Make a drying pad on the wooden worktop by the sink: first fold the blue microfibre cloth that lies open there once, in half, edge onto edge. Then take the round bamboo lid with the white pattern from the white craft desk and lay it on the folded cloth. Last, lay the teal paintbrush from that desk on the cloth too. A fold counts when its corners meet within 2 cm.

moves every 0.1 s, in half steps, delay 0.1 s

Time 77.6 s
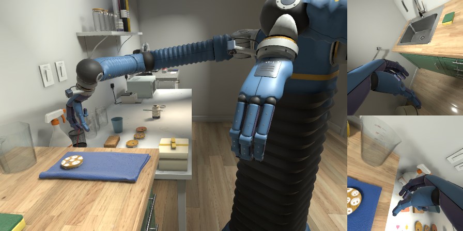C521 R406581444508599494414510550032t515518645i524564642m507564642r491531570e461532551 L533547339504600506557493582070t515501643i523416642m506416642r489415638e660500308

R503496635502520499500t501512500i499494498m499494497r500500498
R508498635500518500500t500501500i500498500m500498500r500500501
R508500635500518500500t500504500i500496501m500496501r500500501
R508502635502520499500t500504500i500500501m500500501r500500501
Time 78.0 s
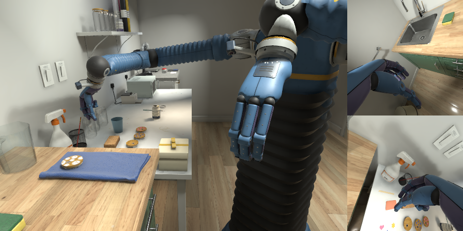C521 R406582473508599493422511561018t515525645i524558642m506559641r491531570e466530575 L532547339504600506557493582070t515501643i523416642m506416642r489415638e660500308

R508502635502520499500t501525498i498491496m499491495r500500497
R509502635502520499500t500499500i500499500m500499500r500500499
R514502635500520500500t500494500
R516504636500520500500r500500502
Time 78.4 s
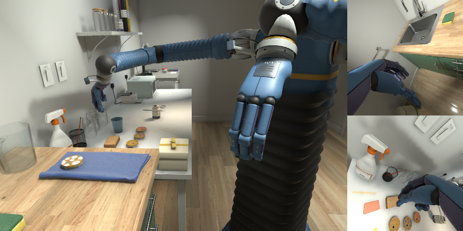C521 R407583501507599492432510572005t515535645i523555641m506555641r491531569e476526597 L533547339504600506557493582070t515501643i523416642m506416642r489415638e660500308

R518504635499520498500r500500501
R522506633501520497500
R522508633502520499500
R524508632502520499500
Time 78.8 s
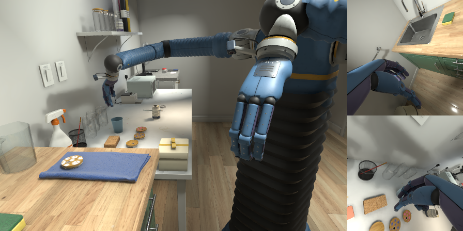C521 R411585530506599491443511581016t515527645i524557642m506557642r491531570e489519616 L533547339504600506557493582070t515501643i523416642m506416642r489415638e660500308

R525506634500520500500
R526508633500520500500
R530510632500522500500
R535512629500522500500e568460552
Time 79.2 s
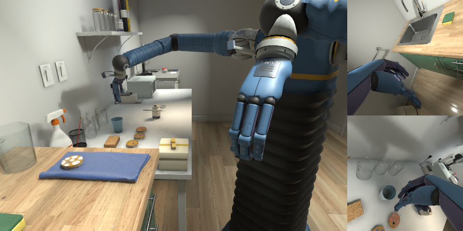C521 R415588558505599490456511589016t515527645i524557642m506557642r491531570e503510631 L533547339504600506557493582070t515501643i523416642m506416642r489415638e660500308

R540514629502522499500e568464548
R542514628502522499500e568462543
R544516627500522500500e566464538
R545516627500522500500e567464535
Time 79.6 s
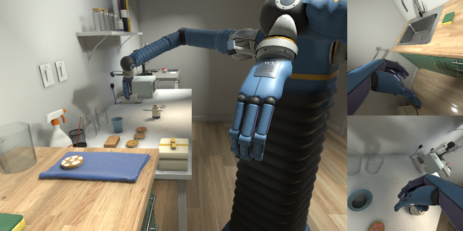C521 R423592585503599490471511595016t515527645i524557642m506557642r491531570e519501642 L533547339504600506557493582070t515501643i523416642m506416642r489415638e660500308

R547516626500522500500e562464529
R549520625500522500500e560468525
R551522624500522500500e557472522
R554528622502522499500e553476520
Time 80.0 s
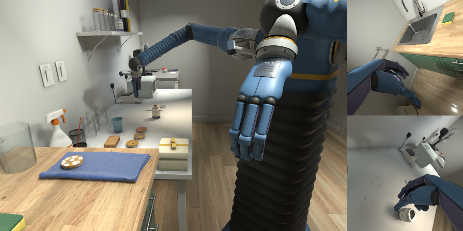C521 R432597611501599489486511598016t515527645i524557642m506557642r491531570e533493649 L533547339504600506557493582070t515501643i523416642m506416642r489415638e660500308

R555530620503522501500e547478516
R557534613501522502500e541482512
R554536607500522500500e533486509
R553546596502520499500e520494506
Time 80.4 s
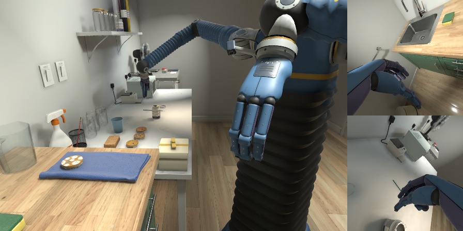C521 R444605638499599489504511599016t515527645i524557642m506557642r491531570e546487653 L533547339504600506557493582070t515501643i523416642m506416642r489415638e660500308

R549554583502516499500e511500504
R545560574500514500500e501508502
R542562567500514500500e496510500
R539560557500512500500e491514500
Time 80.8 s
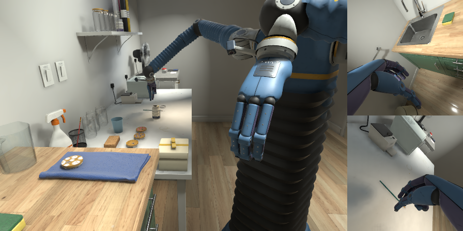C521 R453617653499599489514511598016t515527645i524557642m506557642r491531570e548487654 L533547339504600506557493582070t515501643i523416642m506416642r489415638e660500308

R536550549501512502500
R526534537501508502500
R517520523502504499500
R509506509502502499500
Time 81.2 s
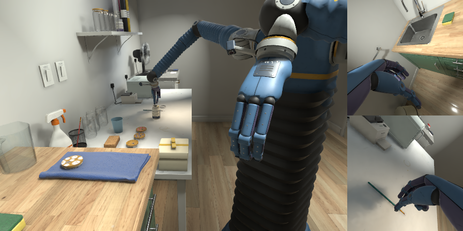C521 R458627662498599489521511597016t515527645i524557642m506557642r491531570e548489654 L533547339504600506557493582070t515501643i523416642m506416642r489415638e660500308

hold
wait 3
R504496498
R503496497
hold
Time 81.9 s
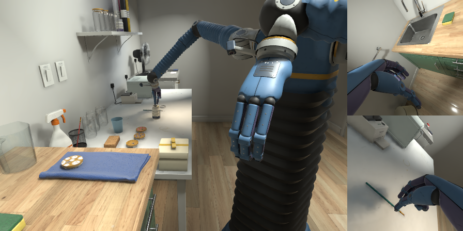C521 R459628663498599490521510597016t515527645i524557642m506557642r491531570e547489654 L533547339504600506557493582070t515501643i523416642m506416642r489415638e660500308

hold
hold
R504508500
R504522500
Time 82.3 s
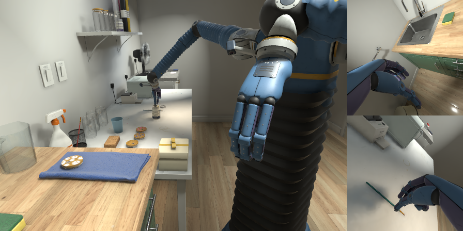C521 R459628663498599490521510597016t515527645i524557642m506557642r491531570e546489654 L533547339504600506557493582070t515501643i523416642m506416642r489415638e660500308

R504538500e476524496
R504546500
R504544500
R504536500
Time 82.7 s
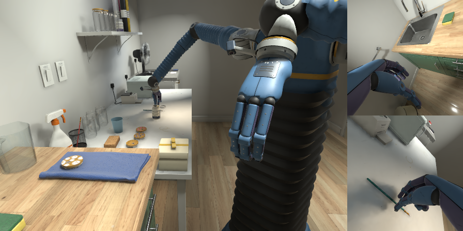C521 R459637663498599490521511597016t515527645i524557642m506557642r491531570e543493653 L532547339504600506557493582070t515501643i523416642m506416642r489415638e660500308

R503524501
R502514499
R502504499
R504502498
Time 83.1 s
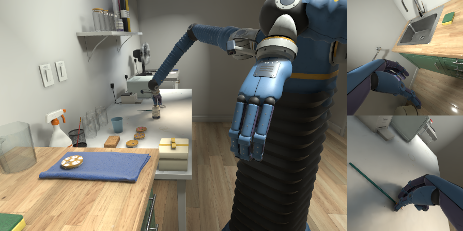C521 R459642663498599490521510597015t515527645i523556642m506557642r491531570e539495652 L533547339504600506557493582070t515501643i523416642m506416642r489415638e660500308

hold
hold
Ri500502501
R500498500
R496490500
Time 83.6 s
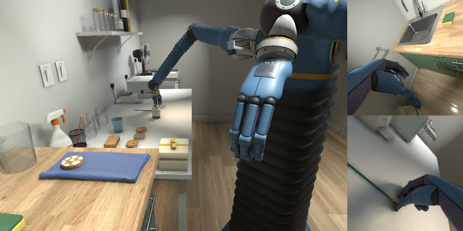C521 R459642663498599490521510597015t515527645i523556642m506557642r491531570e539495652 L533547339504600506557493582070t515501643i523416642m506416642r489415638e659500308

R485482500i501503501
R470476503e496512500
R455478503i500499500e482518495
R446486503
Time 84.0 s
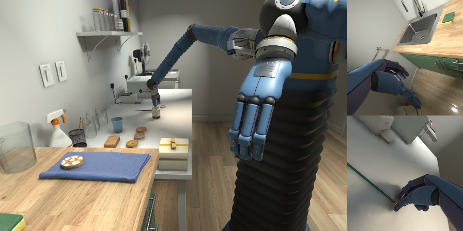C521 R455639664498599490521510597017t515527645i524559643m506557642r491531570e538496651 L532547339504600506557493582070t515501643i523416642m506416642r489415638e660500308

R448492502
R458496500
R474496501
R489494501
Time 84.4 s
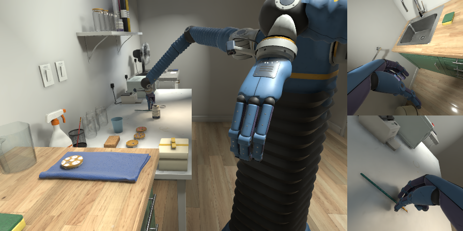C521 R444638664498599490521511597016t515527645i524557643m506557642r491531570e532499649 L532547339504600506557493582070t515501643i523416642m506416642r489415638e660500308

hold
hold
hold
R498500501500498500500
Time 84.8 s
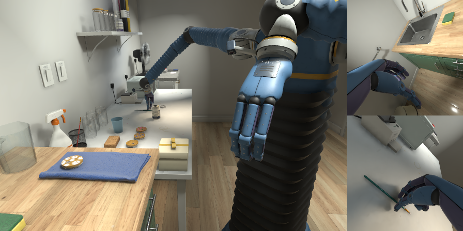C521 R444638664498599490521510597016t515527645i524557643m506557642r491531570e532499649 L533547339504600506557493582070t515501643i523416642m506416642r489415638e660500308

R493504503500496500500
R494510505
R495514504500498500500
R498512501
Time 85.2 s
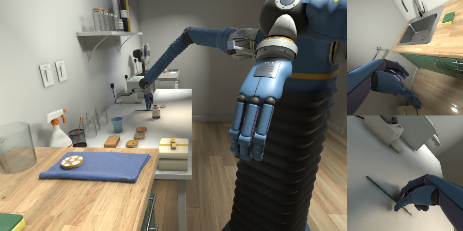C521 R442640665498599490520510597016t515527645i524557643m506557642r491531570e530500648 L532547339504600506557493582070t515501643i523416642m506416642r489415638e660500308

R502508499
R504502498
hold
R502502499i500502501
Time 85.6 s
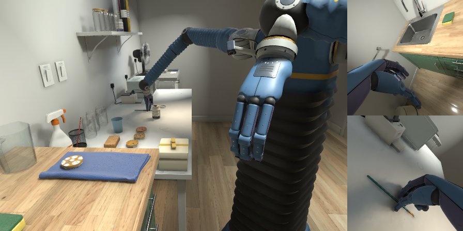C521 R442642665498599490519510598015t515527645i523556642m506557642r491531570e528501648 L533547339504600506557493582070t515501643i523416642m506416642r489415638e660500308

hold
Ri501503501
Rt500502499i501498500m500497500
R503500497t500504499i501497501m500495500
hold
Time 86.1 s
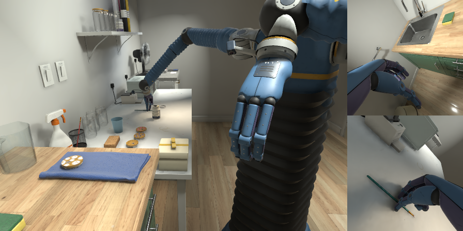C521 R442642665498599490519510598010t515529644i524553641m506554642r491531570e528501647 L533547339504600506557493582070t515501643i523416642m506416642r489415638e660500308

Rt500505499i500497501m500496500
Rt500505499i500496500m500495500
Rt499505499
Rt499501500i500501501m500500499
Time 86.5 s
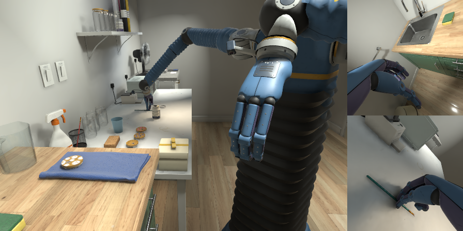C521 R442642665498599490519510598000t515534644i524548642m506549642r491531570e528501648 L533547339504600506557493582070t515501643i523416642m506416642r489415638e660500308

Rt500507499i499499499m500498498r500500499
Rt501508499i499498499m500497498r500500498
Rr500500497
hold
hold
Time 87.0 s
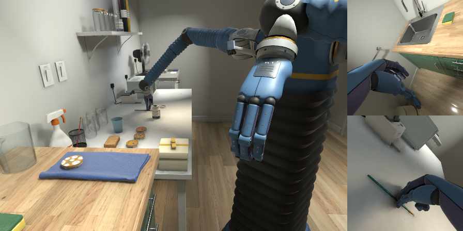C521 R442642665498599490519510598000t515536643i523549641m507550641r491531568e528501647 L533547339504600506557493582070t515501643i523416642m506416642r489415638e660500308

R510500498r500501499
R518500496
R534500493e517496508
R549500493e527490512
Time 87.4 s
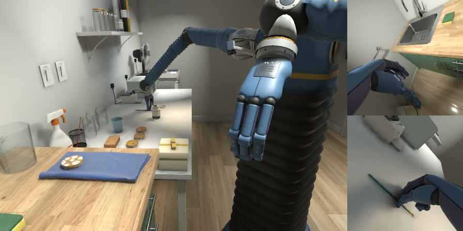C521 R444642664498599490519510598000t515536643i523549641m507550641r491532567e529500648 L532547339504600506557493582070t515501643i523416642m506416642r489415638e660500308

R563500488e530486513
R571500487
R573500486
R574500488
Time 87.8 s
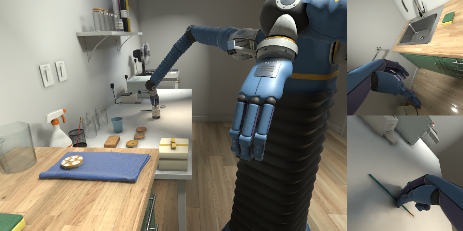C521 R456642662498599490519510598000t515536643i523549642m507550641r491532567e536497651 L533547339504600506557493582070t515501643i523416642m506416642r489415638e660500308

R573500486e534482511
R573500486e534486511
R573500486
R574500488
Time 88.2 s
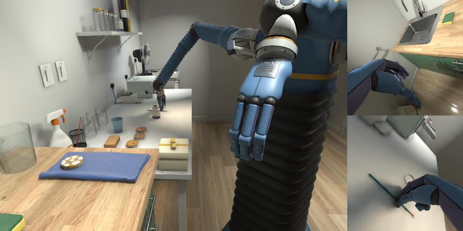C521 R472642660498599490519510598000t515536643i523549642m507550641r491532567e546491654 L533547339504600506557493582070t515501643i523416642m506416642r489415638e659500308

R574500488
R573500486e532484507
R573500486e532488507
R573500486e531484505
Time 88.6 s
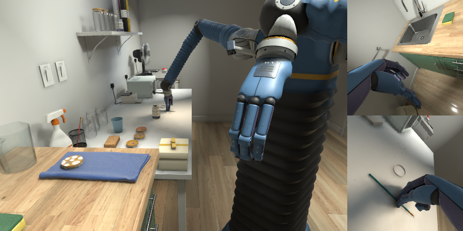C521 R486642657498599490519510598000t515536643i523549642m507550641r491532567e553486655 L533547339504600506557493582070t515501643i523416642m506416642r489415638e659500308

R576500487e528484504
R576500487e528484504
R573500486e528486504
R573500486
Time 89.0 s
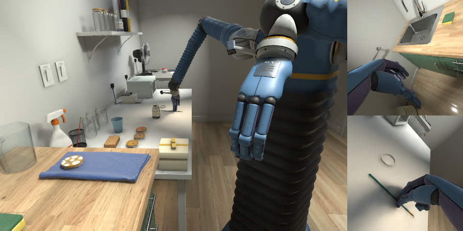C521 R499642655498599490519510598000t516536643i523549642m507550641r491532567e558483656 L533547339504600506557493582070t515501643i523416642m506416642r489415638e659500308

R573500486
R574500488
R571500487e530492504
R567500489e533494505
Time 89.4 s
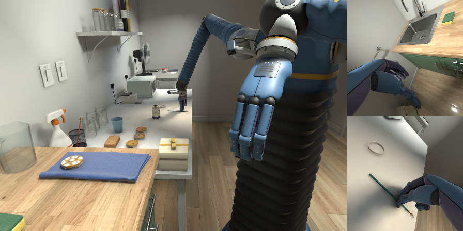C521 R513642653498599490519510598000t516536643i523549642m507550641r491532567e564480656 L533547339504600506557493582070t515501643i523416642m506416642r489415638e659500308

R559500488
R550500490
R541500492
R530500493
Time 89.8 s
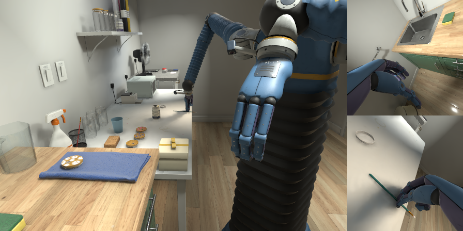C521 R524642651498599490519510598000t516536643i523549642m507550641r491532567e570478657 L533547339504600506557493582070t515501643i523416642m506416642r489415638e659500308

R520500495
R513500499
hold
R506500499
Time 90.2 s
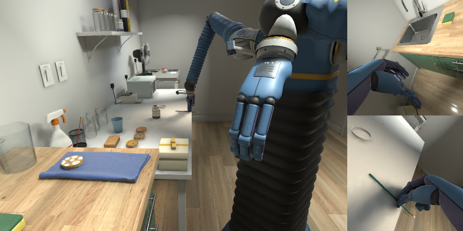C521 R527642650498599490519510598000t516536643i523549642m507550641r491532567e572477657 L533547339504600506557493582070t515501643i523416642m506416642r489415638e659500308

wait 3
Rt500503500i500498500m500499500
R502498499t499500500i500499500m500499500
R502496499t500499500i500501500m500501500
R504494498t500501500
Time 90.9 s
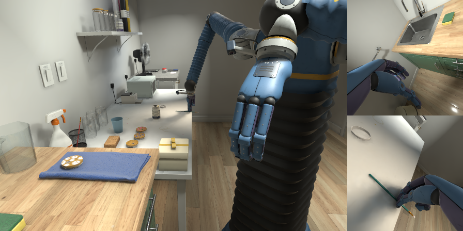C521 R527642650498599490519510598000t515535643i524549642m507550642r491532567e572477657 L533547339504600506557493582070t515501643i523416642m506416642r489415638e659500308

R504492498t501500500
R504492498
R504492500t500495500i500504500m500504500r500500501
R508492498t499491500i500508500m500508500r500499502
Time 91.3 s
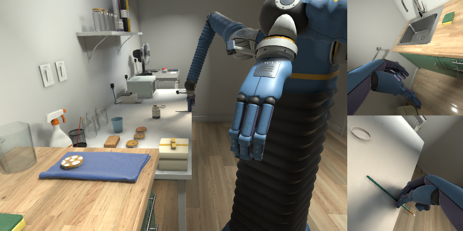C521 R528641650498599490519510598000t516535644i524550642m507551641r491532567e573476657 L533547339504600506557493582070t515501643i523416642m506416642r489415638e659500308

R522492494501502502500t499491501m500506501r500499503e519500502
R537494489501506502500i500503501e523502502
R545498488500508500500e521500503
R543500489500506500500r500500501e519502502
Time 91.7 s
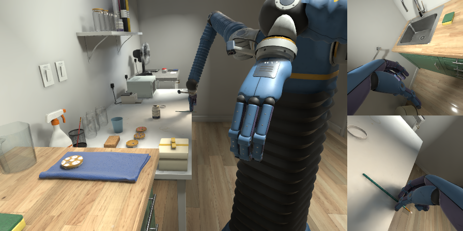C521 R531640649498599490521510597016t515527644i524557642m507558642r491531569e576476657 L532547339504600506557493582070t515501643i523416642m506416642r489415638e659500308

R533506491500504500500
R522514494
R509514496
R504512500
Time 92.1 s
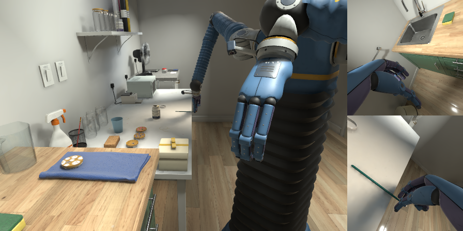C521 R538642647497599490524510597017t515526645i523557643m507557642r491531570e578478658 L533547339504600506557493582070t515501643i523416642m506416642r489415638e659500308

hold
R502500499
hold
hold
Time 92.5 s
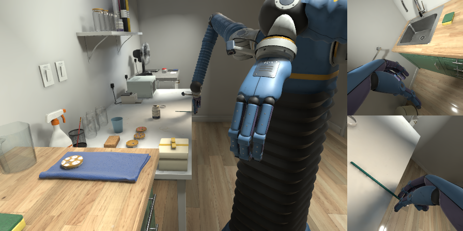C521 R538644647497599490524510597017t515526645i523557643m507557642r491531570e577478658 L532547339504600506557493582070t515501643i523416642m506416642r489415638e659500308

hold
Rt500503500i500496500m500496500
Rt500504500i500494500m500494500
Ri500494500
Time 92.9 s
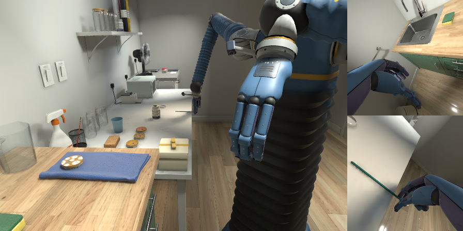C521 R538644647497599490524510597013t515527645i524555643m507555642r491531570e577478658 L533547339504600506557493582070t515501643i523416642m506416642r489415638e659500308

Rt500503499i500494499m500494499
R503496501t500503499i500494499m500494499
Rt500504499i500495500m500495500
Rt500503500i499499499m499499499
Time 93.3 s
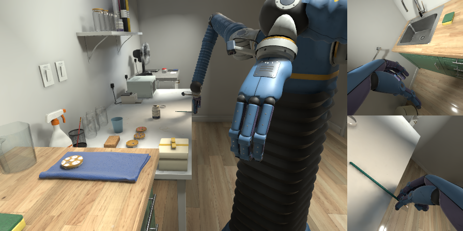C521 R538644647497599490524510597002t515531644i524548643m507548642r491531570e577478658 L533547339504600506557493582070t515501643i523416642m506416642r489415638e659500308

Rt500508500i498496498m499497498r500500497
Rt501514499i498494496m499494496r500500496
Rt501515499i498492496
Rt502514499i498490496m500493497r500501496
